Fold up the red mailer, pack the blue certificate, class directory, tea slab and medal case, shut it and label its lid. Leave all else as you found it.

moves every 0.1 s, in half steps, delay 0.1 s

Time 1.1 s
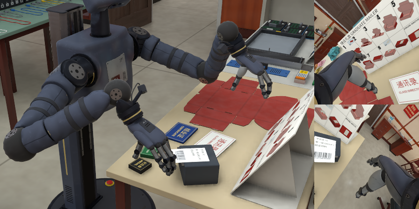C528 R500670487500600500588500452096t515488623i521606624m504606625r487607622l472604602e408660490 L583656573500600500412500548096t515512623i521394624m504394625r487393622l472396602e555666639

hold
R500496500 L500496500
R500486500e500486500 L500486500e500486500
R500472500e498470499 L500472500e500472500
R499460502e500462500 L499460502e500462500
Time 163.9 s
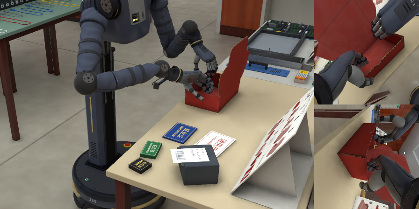C528 R553688635570559460554493584048t515515625i521578625m504578625r487579621l473581609e437661598 L556686682500600500429500570049t515485624i521422625m504421625r487421621l473419609e523686762

R486452493509510505500 L509472509500502500500
R483478482519522512500 L517486518502504501500
R481490476524526515500 L521494525502506501500
R482490475524526515500 L523494526500506500500
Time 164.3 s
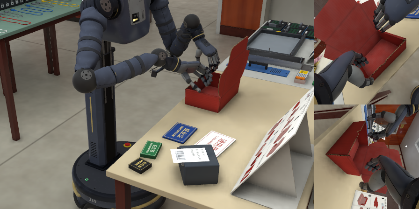C528 R549679632560568459565488575048t515515625i521578625m504578625r487579621l473581609e436657595 L559681685500600500431500572049t515485624i521422625m504421625r487421621l473419609e528685762

R480492474524526515500e495488493 L522494523500506500500
R480492474524526515500 L522492523500506500500
R481490472522526514500 L521492525500506500500
R482492475521526516500 L521494525500506500500
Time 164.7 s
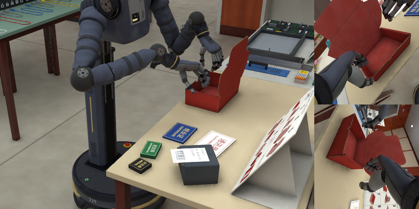C528 R544678627546580461578484560048t515515625i521578625m504578625r487579621l473581609e435655594 L563680690500600500434500575049t515485624i521422625m504421625r487421621l473419609e530684765

R482492475523526517500 L521494525500504500500
R481490472524526515500 L522494523500504500500
R481492472522526514500 L522494523500506500500
R481492472522526514500 L521492525500506500500
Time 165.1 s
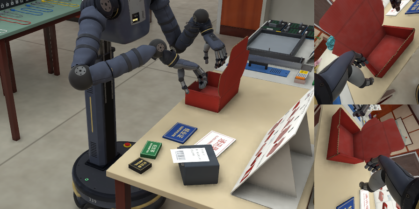C528 R539676621528591470591485538048t515515625i521578625m504578625r487579621l473581609e434653592 L568678696500600500437500578049t515485624i521422625m504421625r487421621l473419609e532682771

R481494467522526514500 L521492525500506500500
R482496466522528514500 L521494525500506500500
R482498461519530510500 L521494525500506500500
R484500458518532509500 L522494523500506500500
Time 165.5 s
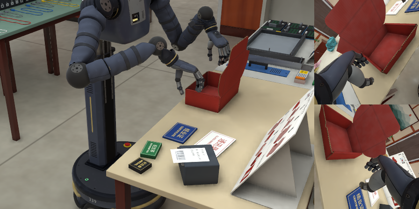C528 R535675615515597480598489519048t515515625i521578625m504578625r487579621l473581609e432651591 L572677700500600500440500580049t515485624i521422625m504421625r487421621l473419609e534680774

R484502453514534507500 L522494523500506500500
R485504447513534505500 L519492524500506500500
R486508445512534504500 L521492525500504500500
R487508443510536503500 L521494525500504500500
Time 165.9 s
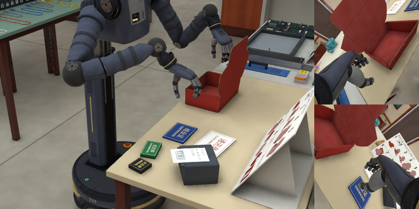C528 R531676603506599490599493489048t515515625i521578625m504578625r487579621l473581609e428648590 L578675706500600500444500583049t515485624i521422625m504421625r487421621l473419609e536678780

R487508443510536503500 L522494523500506500500
R487510443510536503500 L522494523500506500500
R486516445508536502500 L521492525500506500500
R487530448508534502500 L521492525500506500500
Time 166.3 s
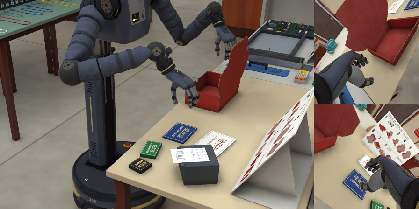C528 R528679591502600497592497462048t515515625i521578625m504578625r487579621l473581609e425648591 L582673711500600500448500585049t515485624i521422625m504421625r487421621l473419609e538675784

R491560461505526503500 L521492525500506500500
R495584479504514502500 L520494522500504500500
R497560492502506501500 L513496514
R499520497
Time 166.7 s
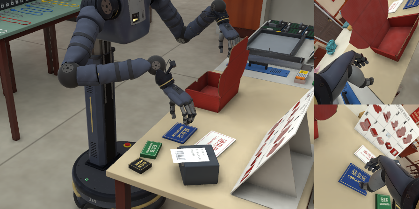C528 R526692585500600500587500450048t515515625i521578625m504578625r487579621l473581609e424651593 L586672715500600500451500587049t515485624i521422625m504421625r487421621l473419609e539674786

hold
hold
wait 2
R499498502
hold
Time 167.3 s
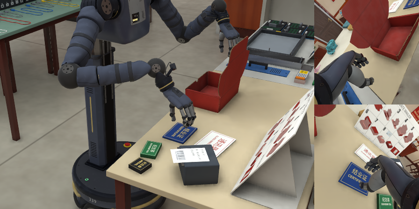C528 R526693585501600500586499450048t515515625i521578625m504578625r487579621l473581609e424652593 L586672716500600500451500587049t515485624i521422625m504421625r487421621l473419609e539673786

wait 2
Rt500499500i500502500
Rt500494501i501509502m501505501r500494498l500499500
Rt500484501i501516502m501514502r501475487l502484497
Rt500477499i502523499m502522501r502464467l506463482
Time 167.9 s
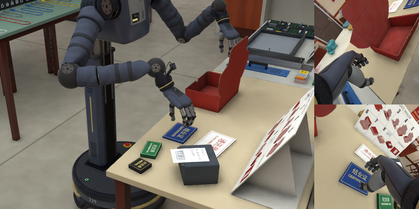C528 R526693585501600500586499450056t515511625i522584627m504581626r487575620l473580609e424652593 L586672716500600500451500587049t515485624i521422625m504421625r487421621l473419609e539673786

Rt500480498i502515498m502522499r502470454l506461461
Rt500488497i501510497r501488462l503477457
Rr501498479l501495470
Rl501500490
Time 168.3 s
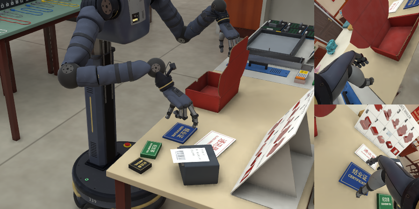C528 R526693585501600500586499450096t515488623i523603625m506605626r489540571l478538567e424652593 L586672716500600500451500587049t515485624i521422625m504421625r487421621l473419609e539673786

Rl501500498
Rt502499500r500500498l500500498 Li500499500
Rt500499500l500500499 Lt500506501i501492501m501496501r500506498l500502500
Rt501500500l500501499 Lt500516501i502484501m501487501r501522488l502517498
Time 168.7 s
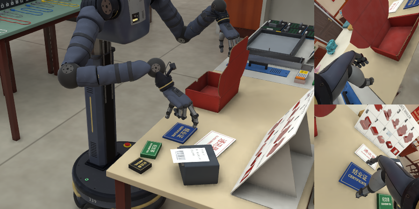C528 R526693585501600500586499450096t516488623i523602626m506606625r490540567l479538561e424652593 L586672716500600500451500587050t515485624i521421625m504421625r487421621l473419609e539673786

Rt499500500l500501499 Lt500523499i502477499m502478500r502538465l506537482
Lt500520498i502484499m502478499r502531456l506539461
Li501491498m502485499r501514461l502523456
Lt500505499i501496499
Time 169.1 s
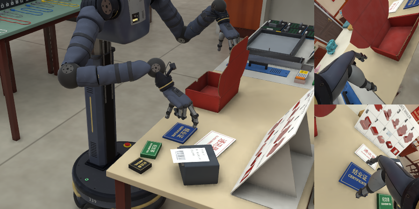C528 R526693585501600500586499450096t515488623i523602626m506606625r490540566l479539560e424652593 L586672716500600500451500587096t515511623i523397625m506396625r489461575l478463572e539673786

Lm500498500l501499491
Lr501499497l501500498
Lr501500498l500500498
Ll500499497
Lr500500499l500499499
hold
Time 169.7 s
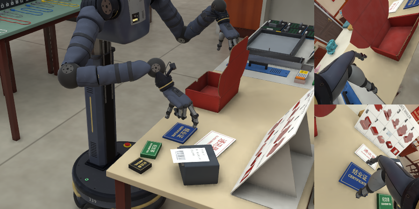C528 R526693585501600500586499450096t515488623i523603625m506606625r490540566l478539560e424652593 L586672716500600500451500587096t515512623i524394624m506394625r490460566l479461560e539673786

hold
hold
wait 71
R500534500
R498564499
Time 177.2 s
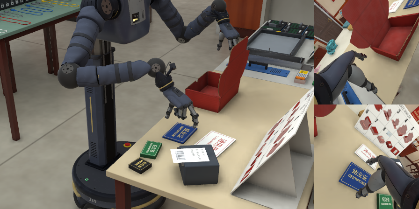C528 R526693585501600500586499450096t515487623i523604625m506606625r490540566l478539560e424652593 L586672716500600500451500587096t515512623i524394624m506394625r490460566l479461560e539673786

R497560501
R499536502
R499516502
R500506500
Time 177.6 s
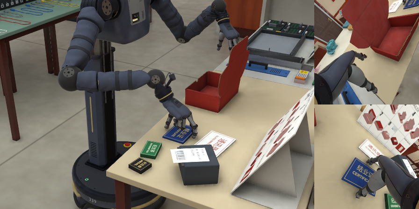C528 R526704585501600500587499450096t515487623i523604625m506606625r490540566l478539560e423656597 L586672716500600500451500587096t515512623i524394624m506394625r490460566l479461560e539673786

hold
hold
Rm500501500
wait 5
R500500500
Rt500506502i500497501m500497500
Ri500496501m500495500
hold
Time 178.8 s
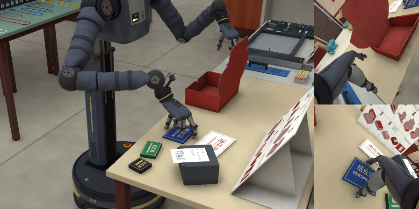C528 R526704585501600500586499450096t515489623i523603625m507606625r490540566l478539560e423656597 L586672716500600500451500587096t515512623i524394624m506394625r490460566l479461560e539673786

Rt500503501i501502500m500499501
Rt500511502i501500500m500496501r500500498l500500499
Rt500520503i500495501m500491501r500500497l501500497
R497502501t501524502i499490502m500488500r500500497
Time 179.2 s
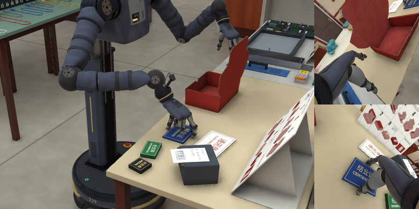C528 R526704585501600500586499450091t515496625i524600626m506602626r490540565l478539559e423656597 L586672716500600500451500587096t515512623i524394624m506394625r490460566l479461560e539673786

R484502509t501514501i499492502m500493500r500500497l501501497
R465502520r500500497
R451502528t500510500r500500497l500500498
R442502533t500509500i500493501m500495500r500500497l500500498
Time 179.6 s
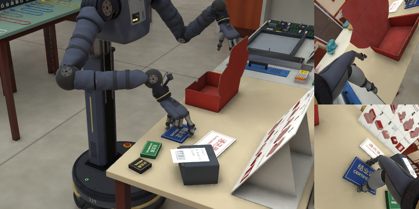C528 R522704587501600500586499450083t515501626i524600626m506600626r490540561l479540556e420655597 L587672716500600500451500587096t515512623i524394624m506394625r490460566l479461560e539673786

R438502535t500508501i500494501l500500498
R438502535t500507501i500497500m500498500r500501497l500501498
R442504533t500505501i500499500m500500501l500501498
R452502527t500504501i500501500l500501498
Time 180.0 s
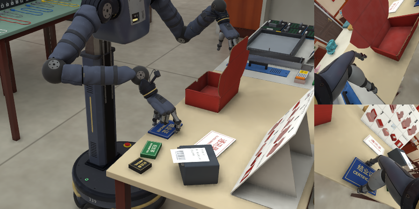C528 R508704595501600499586499450084t515499626i524597627m506598626r490541558l478540553e405646597 L586672716500600500451500587096t515512623i524394624m506394625r490460566l479461560e539673786

R467486519498498499500m500501500r500501499
R483472511497498494500t501506501i500499500m500499500l500501499
R484478509491500486500t501510501i500496501m500496500r499502499e474462498
R477496513489502478500t500508500m500496500e460476515
